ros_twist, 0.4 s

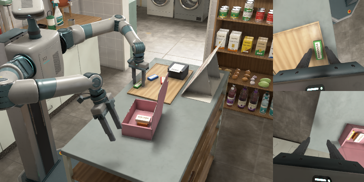R 629 -313 181, 35 0 -94, -2 100 0, 75. L 512 374 26, 0 0 -100, -97 25 0, 59. Base. Camera 1033 -1204 992, -28 81 -52, 95 31 -1

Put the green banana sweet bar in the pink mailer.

right_twist: {linear: {x: 0.000, y: 0.000, z: 0.000}, angular: {x: 0.00, y: 0.00, z: 0.00}}
right_gripper: {position: 0.075}
left_twist: {linear: {x: -0.001, y: 0.001, z: -0.001}, angular: {x: 0.00, y: 0.00, z: 0.00}}
left_gripper: {position: 0.027}
cmd_vel: {linear: {x: 0.000, y: 0.000}, angular: {z: 0.000}}
